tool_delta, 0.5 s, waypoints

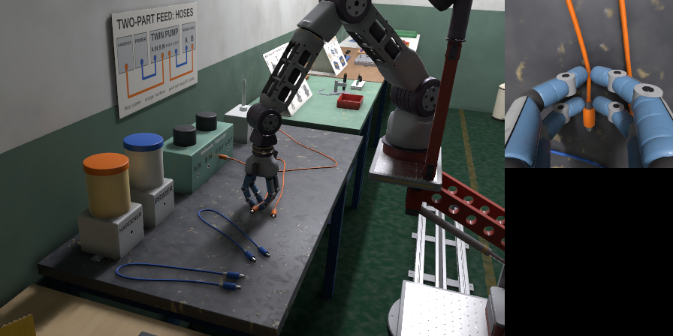R 47 639 1243, 1 100 -1, 90 -1 -43, 2, tips 19 -8 147, 18 10 147, -18 11 147, -18 -13 147. Base. Camera 654, 1 39 92, 100 -4 0

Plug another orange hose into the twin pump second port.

R500500501500500499499t500509497i500489496m500491497r500508497 B500501500
